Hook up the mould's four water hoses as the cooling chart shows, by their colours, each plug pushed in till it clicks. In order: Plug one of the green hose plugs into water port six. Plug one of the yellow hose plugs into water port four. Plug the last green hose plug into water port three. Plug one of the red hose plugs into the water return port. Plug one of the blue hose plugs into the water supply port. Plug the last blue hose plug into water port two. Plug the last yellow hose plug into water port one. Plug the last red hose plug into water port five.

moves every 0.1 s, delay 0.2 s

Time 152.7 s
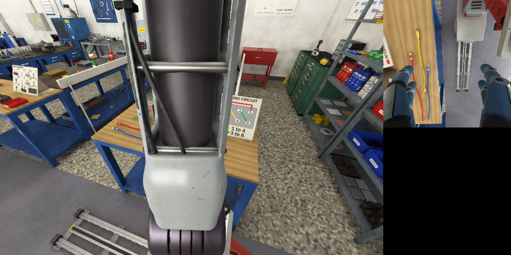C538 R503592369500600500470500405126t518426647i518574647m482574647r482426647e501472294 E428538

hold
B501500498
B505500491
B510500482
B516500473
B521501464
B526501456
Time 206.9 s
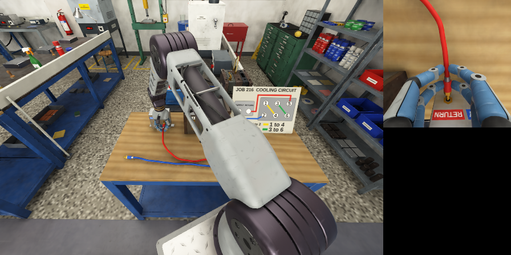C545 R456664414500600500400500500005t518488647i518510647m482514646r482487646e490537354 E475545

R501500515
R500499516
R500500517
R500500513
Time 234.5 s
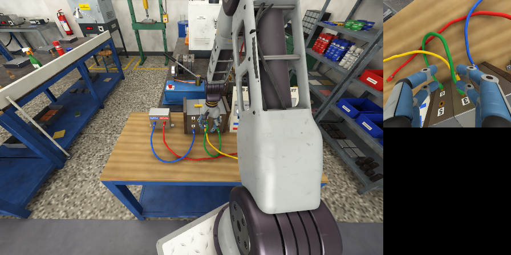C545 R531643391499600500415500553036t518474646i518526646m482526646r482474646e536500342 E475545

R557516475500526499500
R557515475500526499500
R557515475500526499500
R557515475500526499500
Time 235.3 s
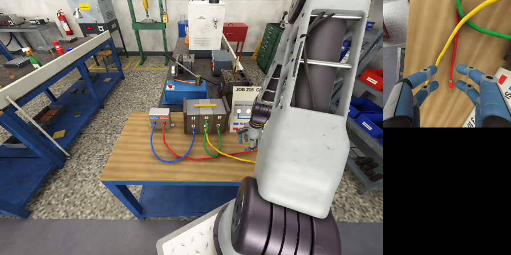C545 R582657370499600500479500598036t518474646i518526646m482526646r482474646e572505340 E475545

R543512482500518499500
R531509487499513499500
R520505492499508500500
R509502496500504500500
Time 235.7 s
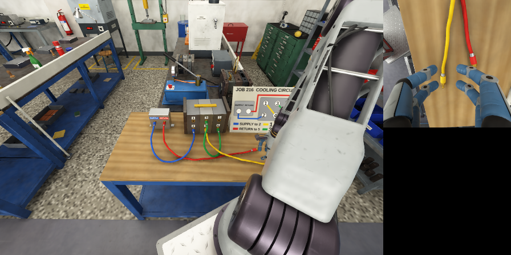C545 R602662361500600500510500599036t518474646i518526646m482526646r482474646e587510336 E475545

R503501499
hold
hold
R499504500500499500500
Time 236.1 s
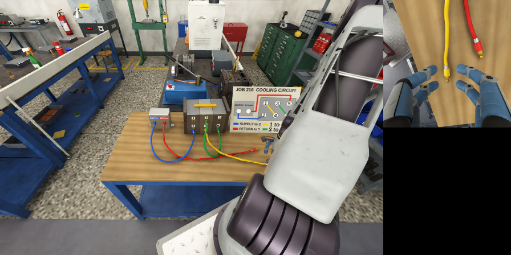C545 R606663360500600500516500599036t518474646i518526646m482526646r482474646e589511335 E475545

R499509500500498500500t500501500m500499500r500501500
R499517500500497500500
R500523500500496499500t500506498i500491498m500491498r500509498
R499527499t500501500i500500501m500499500r500501500
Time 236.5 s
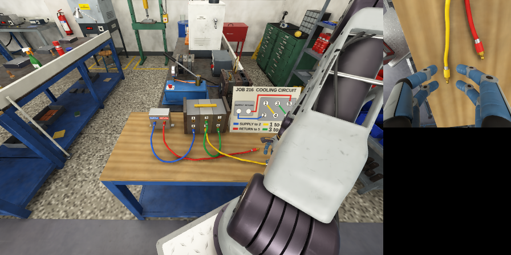C545 R606666360500600500514500599035t518475646i518526646m482525646r482474646e590514337 E475545

R499526499500499500500t500502501i500498501m500499501r500501501
R499519499t500506499i500492498m500491498r500508498
R500512500t500500501i500499500m500500501r500500501
Rt500499500m500502500
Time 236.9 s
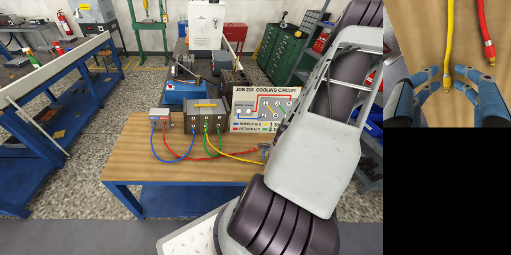C545 R605677359500600500511500599029t518478647i518523647m482522646r482478646e593523342 E475545

Rm500505501
Rt500502500i500500501m500498500r500501500
Rt500505500i500496500m500496500r500506500
Ri500495500m500495500
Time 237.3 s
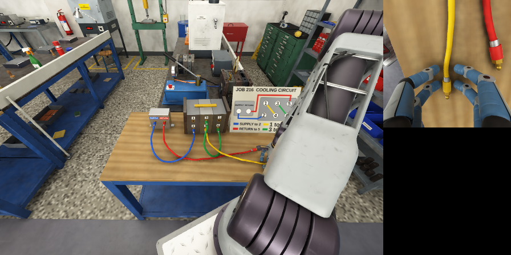C545 R605679359500600500511500599027t518478646i518522646m482522646r482478647e593524342 E475545

Rt500505500i500495500m500496500r500505500
Rt500505500i500495500m500496500r500506500
Ri500495500m500495500r500506500
Rt500505500i500495500m500501500r500500499
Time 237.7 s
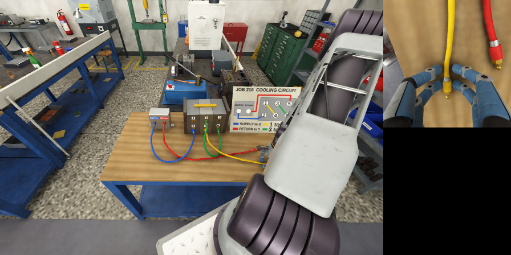C545 R605679359500600500511500599016t518484646i518517647m482517646r482484647e593524342 E475545

Rt500505500i500495500m500501500r500500499
Rt500505500i500495500m500500499
Rt500506500i500494500
Rt500507499i500493499
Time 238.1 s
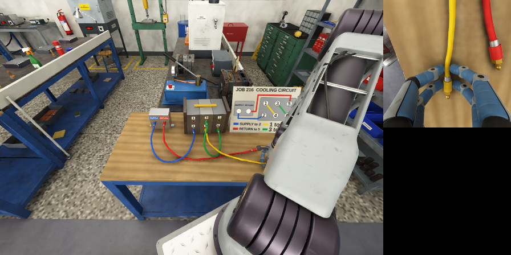C545 R605679359500600500511500599008t518489647i518512647m482517647r482485647e593524342 E475545

Rt500504499i500496499m500499500r500502500
Rt500514494i500482492m500484495r500516494
R500501500t500523487i500469482m500471486r500529485
Rt500529482i500460474m500463479r500536478
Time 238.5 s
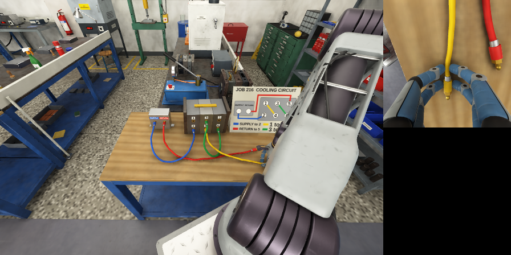C545 R605679359500600500510500599007t518489648i518512648m482517647r482485647e593524342 E475545

hold
hold
hold
R499493500500498500500
R497483501500496500500
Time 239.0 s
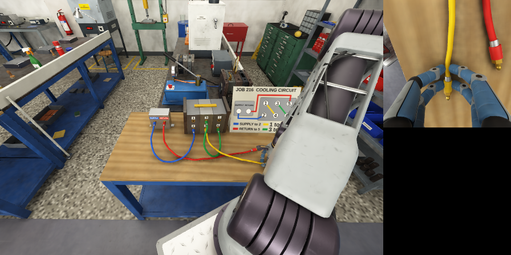C545 R605679359500600500511500599005t518490648i518511648m482515646r482488646e593524342 E475545

R488471504500491500500
R477464508500486500500
R461466514500480500500
R448473519500475500500
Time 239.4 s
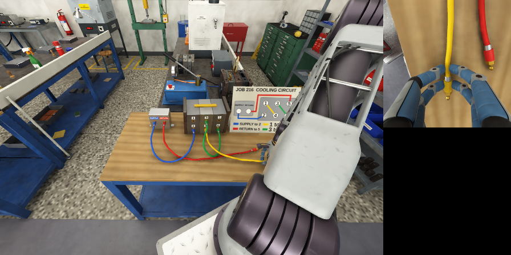C545 R602670361500600500501500600005t518490648i518511648m482515646r482488646e586514340 E475545

R441479521500472500500
R440482520499472501500
R440483521499473501500
R440484521500473501500
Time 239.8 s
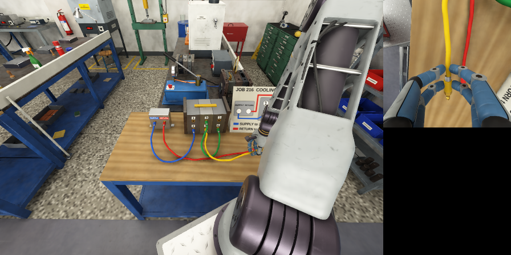C545 R579658368501600500464500593005t518490648i518511648m482515646r482488646e566505342 E475545

R439483521500472501500
R439484522500472501500
R439483523500472501500
R439482523500473501500
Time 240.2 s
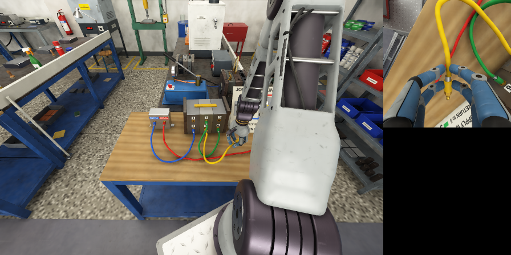C545 R553651377500600499429501570005t518490648i518511648m482515646r482488646e546500342 E475545

R438481522500473501500
R439482522500473501500
R439487522500473500500
R442496522500473500500
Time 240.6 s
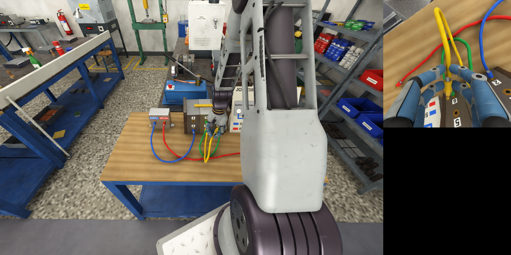C545 R526643386500600499407501536005t518490648i518511647m482515646r482488646e529498340 E475545

R460517519500477501500
R481533516500483501500
R494531514500490501500
R498518512501495501500
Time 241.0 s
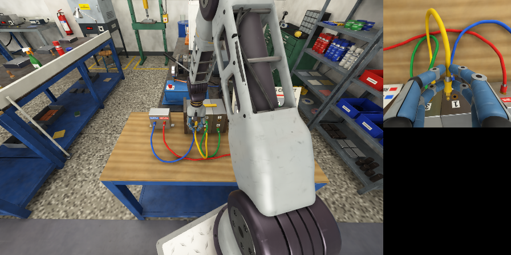C545 R506646395501600498400501500005t518490648i518511647m482515646r482488646e518507346 E475545

R501508507501498501500
hold
R501500500500500500500
hold
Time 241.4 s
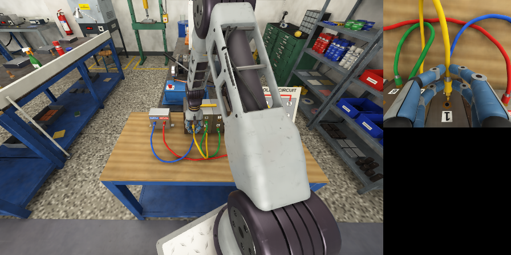C545 R505653399500600499400500492005t518490648i518511647m482515646r482488646e518511349 E475545

hold
R500500504499500500500
R501499509499501500500
R501499511499501500500
R500499511
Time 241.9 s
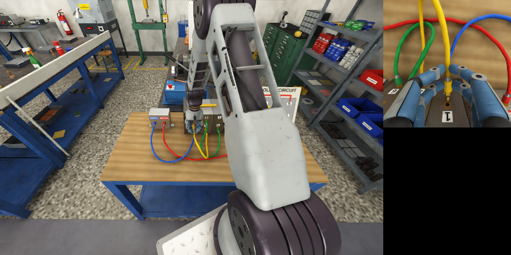C545 R505653400500600498400500492005t518490648i518511647m482515646r482488646e518512350 E475545

R499500511
R500501511
R500500514
R500500516
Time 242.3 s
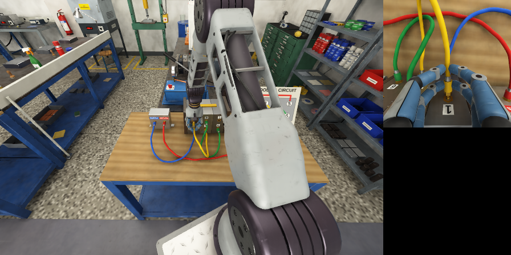C545 R505652404500600497400500493004t519490648i518511647m482515646r482488646e518514352 E475545

R499500518r500534480
R499501520
R499501516
hold
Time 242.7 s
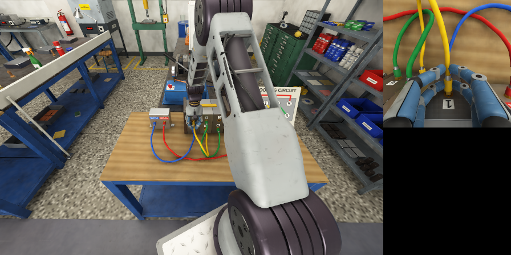C545 R505652408501600495400500493004t519491648i518511647m482515646r482488645e518516354 E475545

R499502514
hold
R499502513
R499502507
R500502501
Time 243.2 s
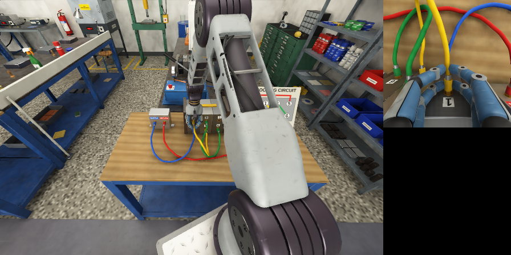C545 R505652408501600495400500493004t519491648i518511647m482515646r482488645e518516354 E475545

R500502498
R501503496
R501503496
hold
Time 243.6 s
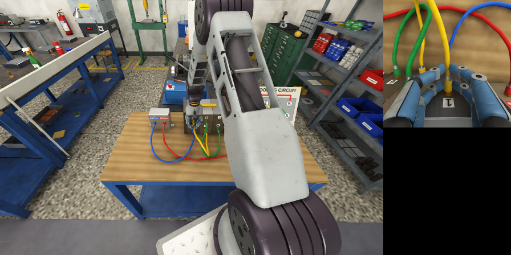C545 R505652407500600497400500493004t519491648i518511647m482515646r482488645e518515352 E475545

hold
R500503498t500525485i500465478m500468482r500530483
R500503499t500509493i500483490m500483492r500514493
Rt500491498i500506498m500503499r500494500
R500502499t500485499i500515499m500510500r500487501
Rt500484501i500517501m500511501r500486502
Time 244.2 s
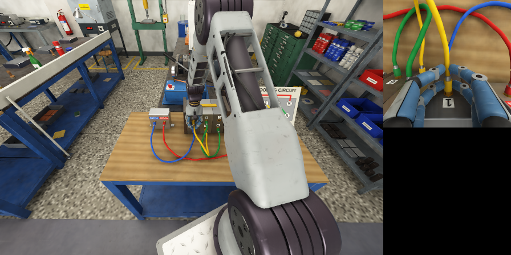C545 R505652407500600497400500493007t519488646i518511646m482516646r482487645e518515352 E475545

Rt500490501m500509501
Rt500498500i500504500m500503500r500496500
Rt500501500
R500499500i500499500m500499500r500501500
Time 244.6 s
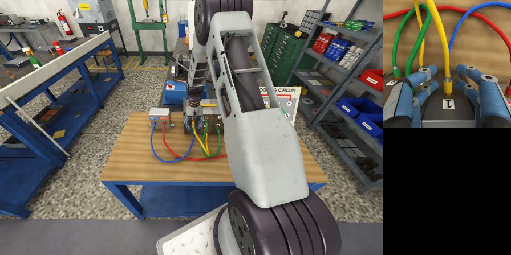C545 R505652407500600497400500493037t519474646i518526647m482526646r482474647e518515352 E475545

R500494499
R500486496
R501473492500502500500
R506465488500505500500
R523471484500513500500
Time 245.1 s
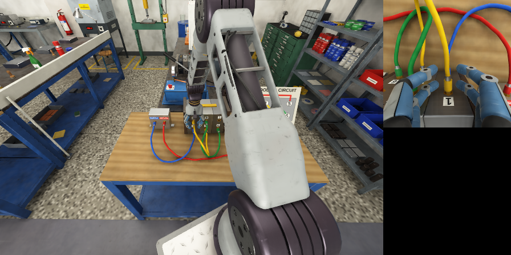C545 R505648406500600497400500493035t519475647i518526647m482525646r482474647e519510349 E475545

R541485481500520500500
R552502482500524500500
R556515485500526500500
R557521487500526499500
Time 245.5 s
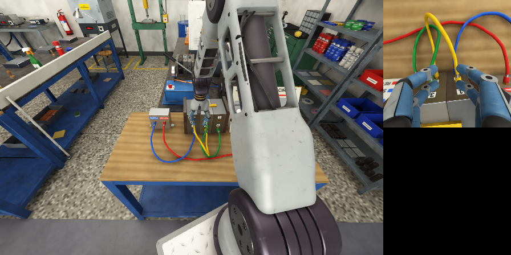C545 R517638399500600498401500516035t519475647i518526647m482525646r482475647e528501343 E475545

R557521486500526499500
R557521486501525499500
R557522485501525499500
R557521485500526499500
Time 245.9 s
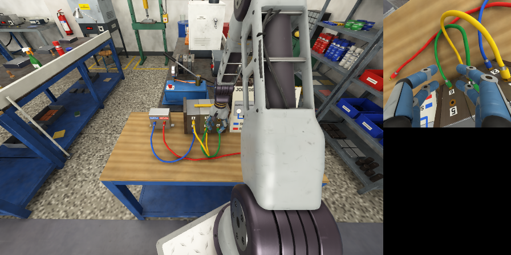C545 R542647393499600499415500552035t519475647i518526647m482525646r482475647e543504346 E475545

R557521486500526499500
R557521486500525499500
R556520486501525499500
R550518487501522499500
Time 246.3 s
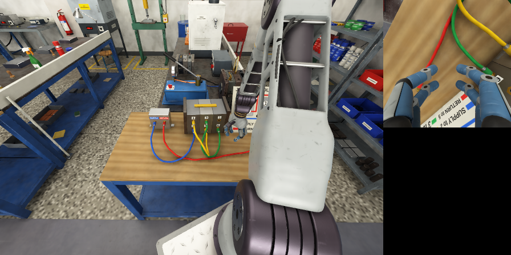C545 R567656387499600499441500580035t519475647i518526647m482525646r482475647e560509348 E475545

R542515489500518499500
R530511493500512499500
R519507495500507500500
R508503497500503500500
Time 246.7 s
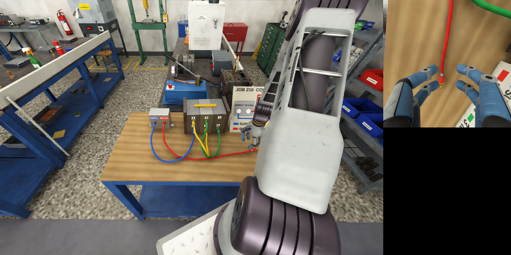C545 R587663382500600500468500595035t519475647i518526647m482525646r482475647e573515347 E475545

hold
hold
hold
R500504501
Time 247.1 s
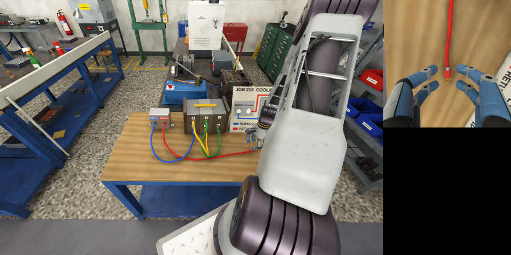C545 R591665381500600500472500596035t519475647i518526647m482525646r482475647e575515347 E475545

R500508501500501500500t500502500i500498500m500499500r500502500
R500516501i500497499m500498499r500503499
R500522500t500508498i500488497m500489497r500512497
R500524501t500502500i500498500m500498500r500502500
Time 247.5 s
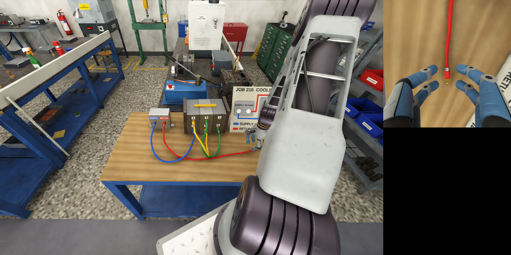C545 R591667381500600500472500596033t519476646i518525647m482525646r482475647e576518349 E475545

R500523500t500504499i500495499m500495499r500505499
R500518500t500498501i500504501m500503502r500496501
R500511500t500498501i500503501r500497501
hold
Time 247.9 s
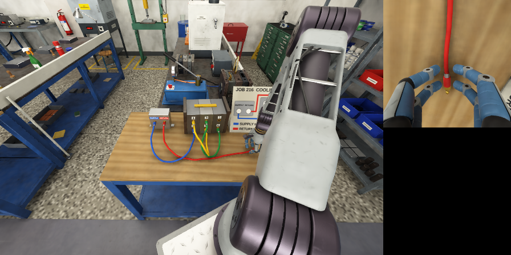C545 R590677381500600500472500596023t519480646i518519645m482519645r482482645e577526353 E475545

hold
R500500500t500502500i500499500m500498500r500501500
Rt500505500i500495500m500495500r500505500
Rt500505500m500495500
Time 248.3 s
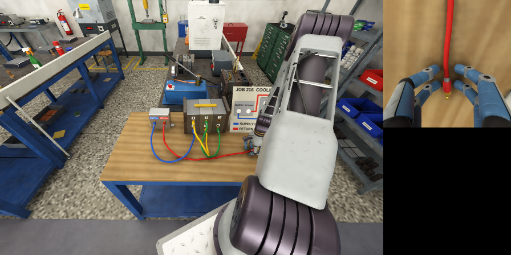C545 R590679382500600500472500596026t519479647i518522646m482521647r482479646e578527353 E475545

Rt500505500i500495500m500495500r500505500
Rt500505500i500495500m500495500r500505500
Rt500505500i500495500m500495500r500505500
Rt500505500i500495500m500499500r500501500
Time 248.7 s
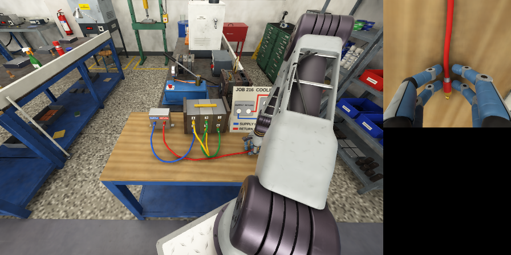C545 R591679382500600500472500596015t519485647i518516646m482516647r482484647e578527353 E475545

Rt500505500i500495500r500499500
Rt500506499i500495500
Rt500507499i500494499
Rt500505499i500493499
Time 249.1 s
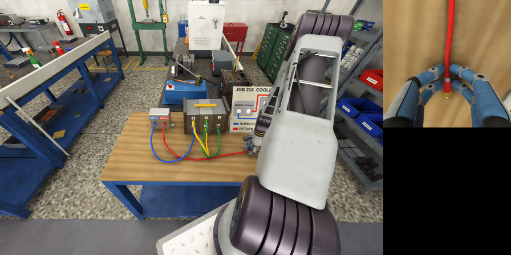C545 R591679382500600500472500596008t519489648i518512647m482516647r482483647e578527353 E475545

Rt500508497i500490496m500490497r500510497
Rt500518491i500476488m500476489r500524489
Rt500527484i500464478m500465480r500535480
Rt500529482i500462475m500463477r500537478
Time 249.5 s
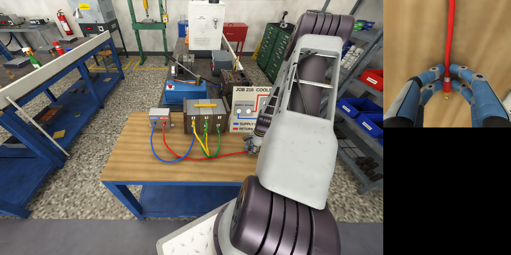C545 R590679381500600500472500596006t519489648i518512647m482514647r482485647e578527353 E475545

Rt500528483m500463478
Ri500463476r500535479
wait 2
R499493501
R497484502500497499500
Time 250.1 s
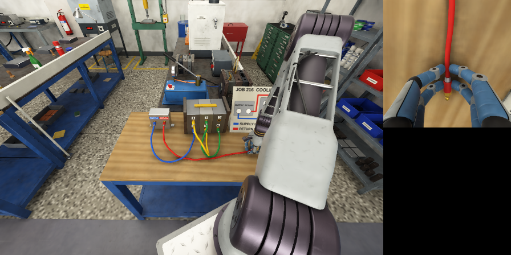C545 R591679382500600500472500596005t519490648i518511647m482514647r482487646e578527353 E475545

R492475503500489499500
R485470504500480500500
R476471507500473500500
R469475510499469500500
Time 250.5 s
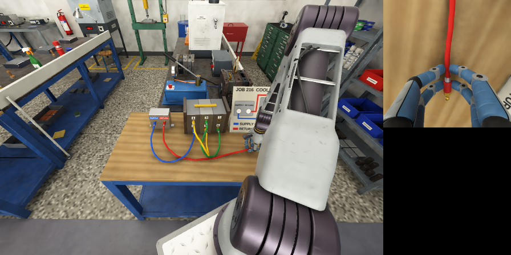C545 R588671382501600500462500592005t519490648i518511647m482514647r482487646e573519350 E475545

R464481511499467500500
R462484512500466501500
R460487512500466501500
R461487513500467500500
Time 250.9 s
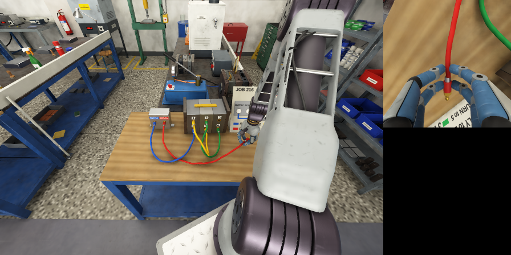C545 R574661386501600500424501565005t519490648i518511647m482514647r482487646e561512349 E475545

R461487513500467500500
R462488514500468500500
R465489516500471500500
R470491518499476500500
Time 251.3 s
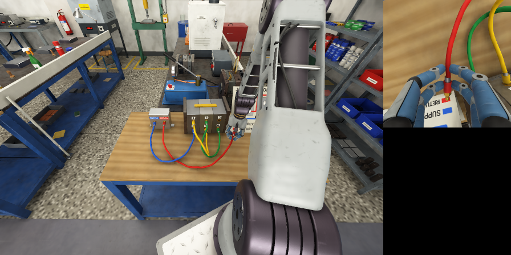C545 R555655393501600500401501515005t519490648i518511647m482514647r482487646e549508349 E475545

R479494518499485501500
R488498516500494501500
R495500509
R499500503
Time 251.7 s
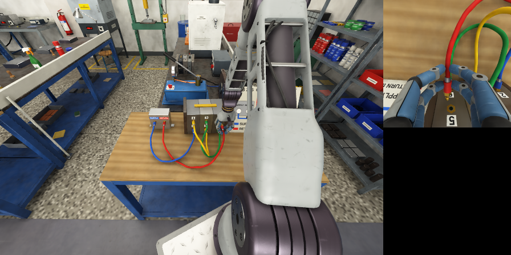C545 R546652399500600499400500491005t519490648i518511647m482514647r482487646e543509350 E475545

hold
hold
R500500501
R499499505
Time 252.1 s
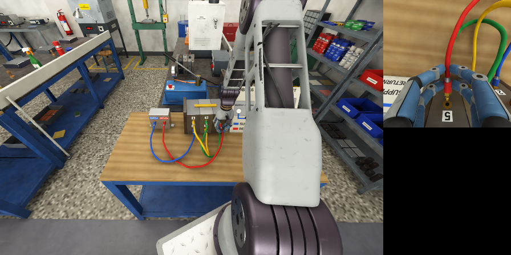C545 R545652401500600500400500491005t519490648i518511647m482514647r482487646e543510351 E475545

R499499509
R499500510
R499500510
R499500510
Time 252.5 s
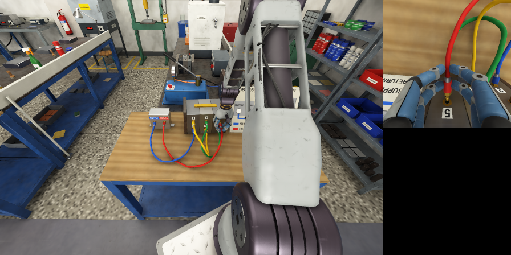C545 R545652403500600500400500491005t519490648i518511647m482514647r482487646e542511351 E475545

R500500511
R500500513
R500500515
R499499518
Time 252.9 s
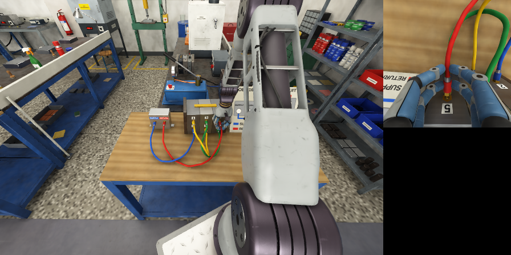C545 R545652407500600499400500491005t519490648i518511647m482514647r482487646e542513353 E475545

R499500520
R499500515
hold
R500499514
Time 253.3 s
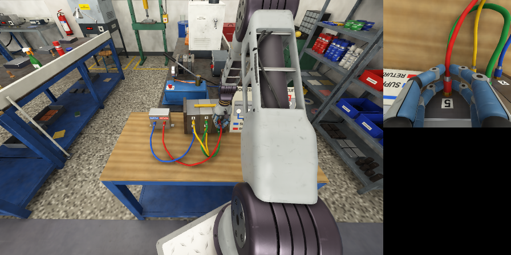C545 R545652410500600498400500491005t519490648i518511647m482514646r482487646e542515355 E475545

hold
R500500513
R500499508
R500499503
R500500499
R500500497
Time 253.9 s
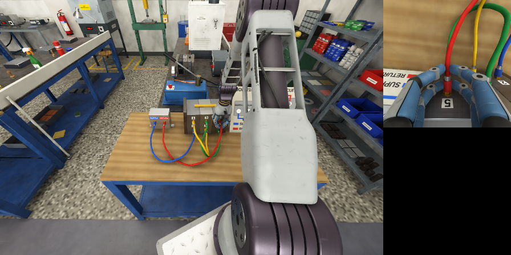C545 R545652409500600498400500491005t519490648i518511647m482514647r482487646e542514354 E475545

hold
hold
Ri500463477r500535480
R500500499t500518489i500474485m500474486r500525487
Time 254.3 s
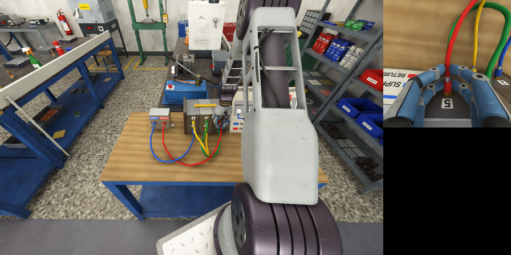C545 R545652409500600500400500491005t519490648i518511647m482514647r482487646e542513353 E475545

Rt500500497i500496496m500494496r500505497
R501500499t500487499i500512500m500510500r500490500
Rt499485499i500515500m500512500r500488500
R500499500t499486501i500516501m500513501r500487501
R499495498t500495501i500507501m500506501r500494501
R500489495i500502500m500501500
